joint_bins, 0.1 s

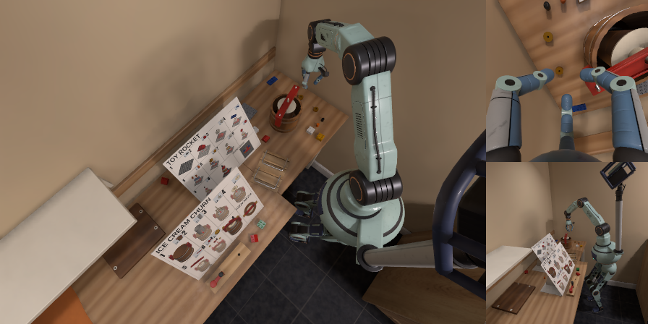R joints 65 37 82 6 63 -78, 221 -502 979, -7 8 -99, 98 18 -6, 42, tips 0 -29 146, 25 15 146, -25 14 146. Torso joints 280. Base. Camera 306 299 1861, 13 -35 -93, -97 -24 -4

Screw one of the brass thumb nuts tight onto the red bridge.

130 136 128 132 115 112 83 128 128 128 129 128 127 128 128 128 128 128 128 128
